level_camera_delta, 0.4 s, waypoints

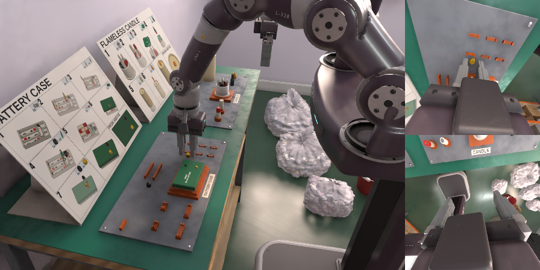R 208 419 1044, 0 100 0, 18 0 98, 94. L -40 587 757, 0 100 0, 97 0 -24, 22. Camera 1418, 0 58 82, 100 0 0

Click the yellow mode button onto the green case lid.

R500500500500500500500 L500510500500500500500
